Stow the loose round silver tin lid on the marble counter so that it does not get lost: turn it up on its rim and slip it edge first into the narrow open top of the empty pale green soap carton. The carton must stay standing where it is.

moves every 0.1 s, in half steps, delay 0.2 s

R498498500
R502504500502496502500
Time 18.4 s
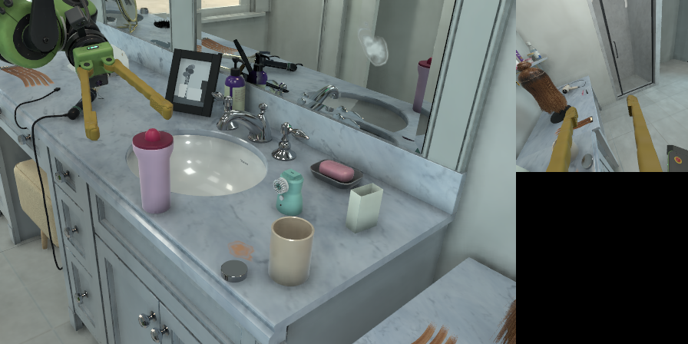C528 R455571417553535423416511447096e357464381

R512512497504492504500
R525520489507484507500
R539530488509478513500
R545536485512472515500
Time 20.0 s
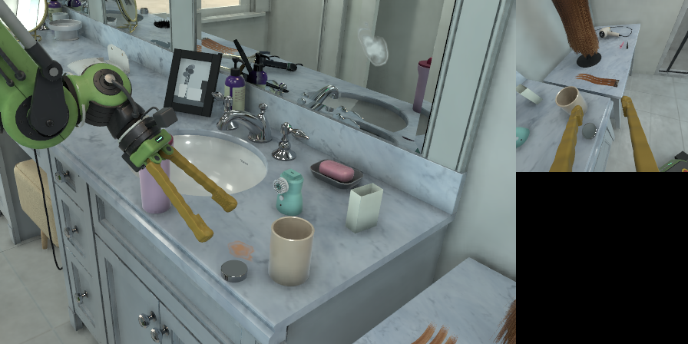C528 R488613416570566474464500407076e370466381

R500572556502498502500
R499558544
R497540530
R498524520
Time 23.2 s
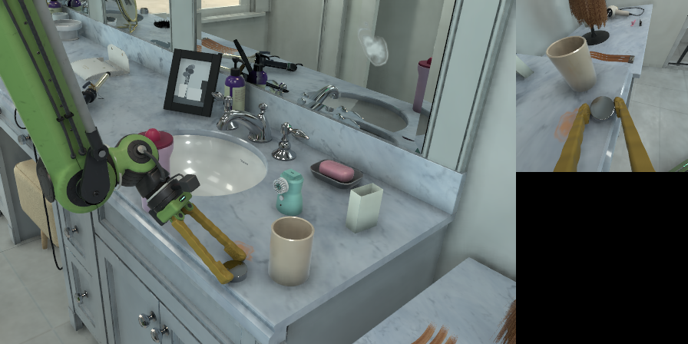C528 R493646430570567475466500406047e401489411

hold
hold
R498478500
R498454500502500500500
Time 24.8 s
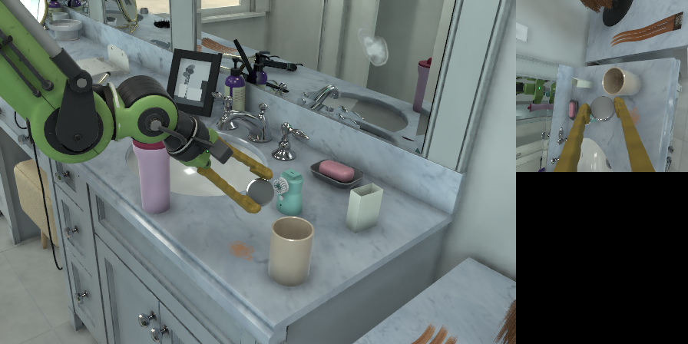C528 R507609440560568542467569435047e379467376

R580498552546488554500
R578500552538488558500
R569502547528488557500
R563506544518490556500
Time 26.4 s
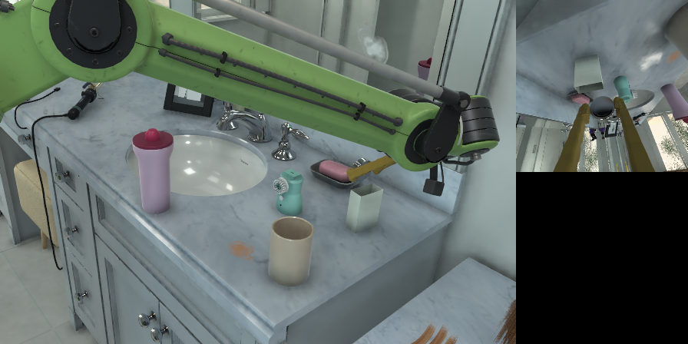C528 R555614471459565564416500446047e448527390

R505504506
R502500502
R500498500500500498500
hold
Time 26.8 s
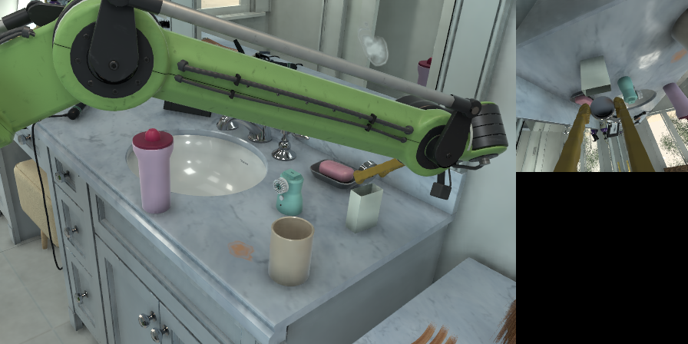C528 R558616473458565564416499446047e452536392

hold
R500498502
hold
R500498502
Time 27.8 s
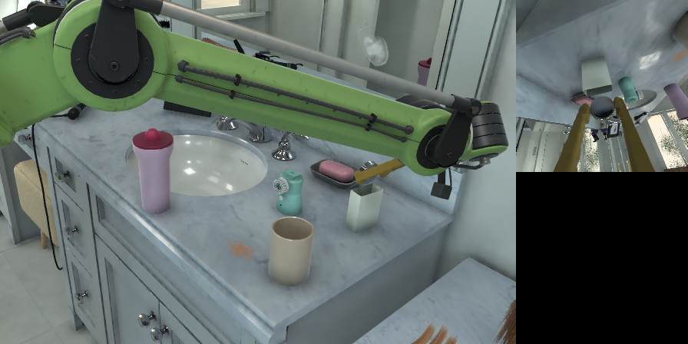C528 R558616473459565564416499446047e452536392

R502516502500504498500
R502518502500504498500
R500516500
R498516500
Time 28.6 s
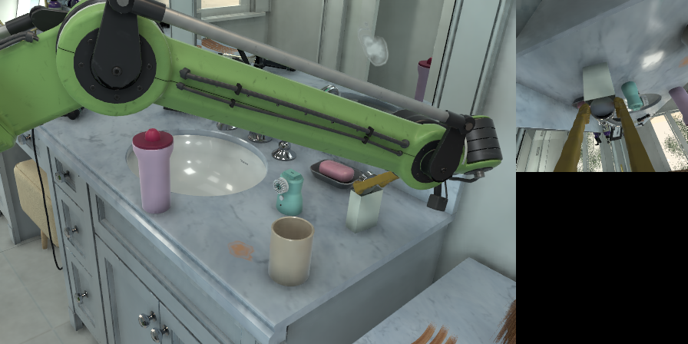C528 R559622473461565565414500448047e453537392

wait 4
R498498500
hold
hold
R498496500500500500514
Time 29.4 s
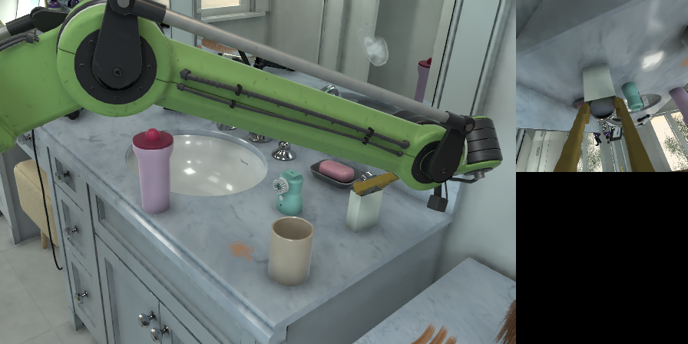C528 R559622473461565565414500448047e453537392

R498496500500500500506
hold
R500498500
hold
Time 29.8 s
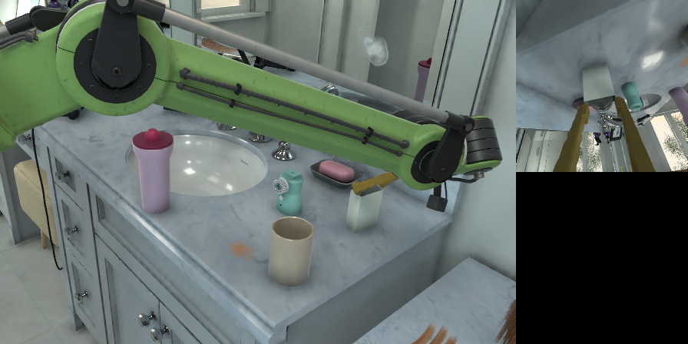C528 R559622473461565565414500448058e453537392

hold
R498494500
R498480500
R500460500500500500523
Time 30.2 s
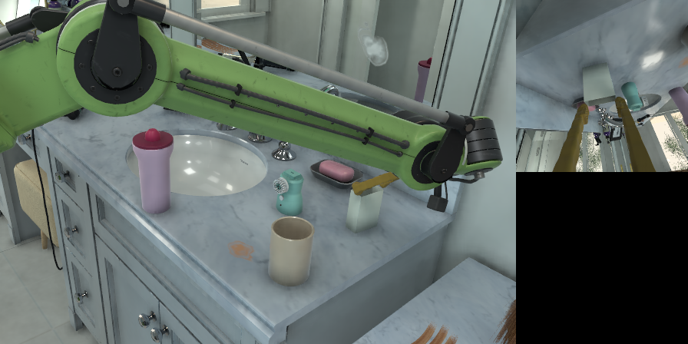C528 R559622473461565565414500448053e453537392

R504438496
R507422489
R508420481
R512428479
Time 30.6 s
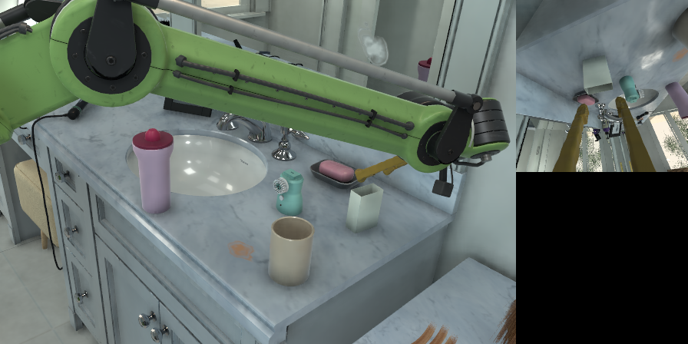C528 R560610472461566564415499448060e451533391

R510446481
R507464487
R504480496
hold
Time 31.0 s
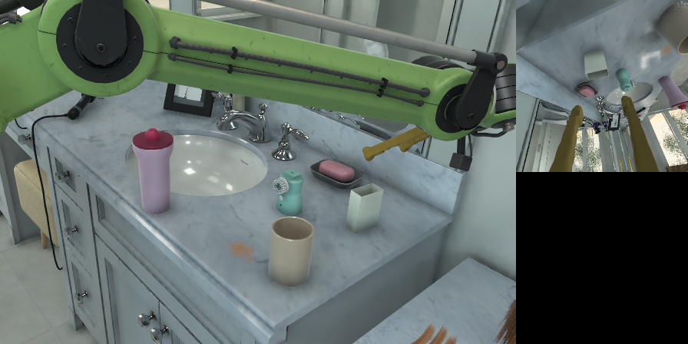C528 R562599468461566564415499448076e450530389

hold
hold
hold
hold
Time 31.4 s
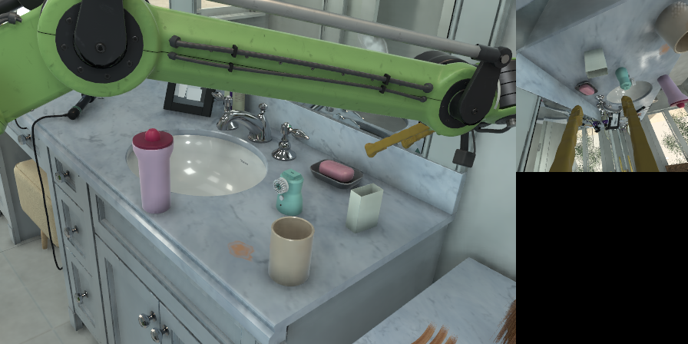C528 R562598467461565565414499448076e450530388

hold
hold
hold
hold
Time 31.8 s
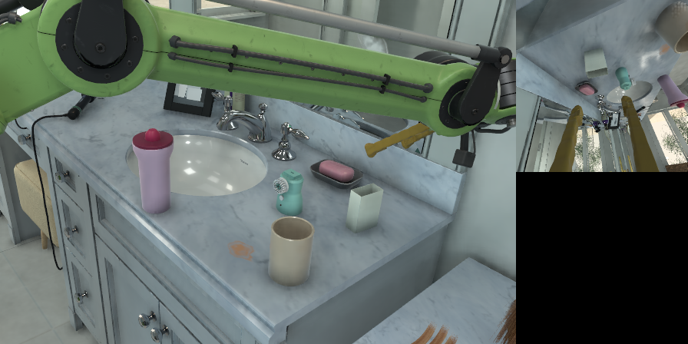C528 R562598467461565565414499448076e450530388

done
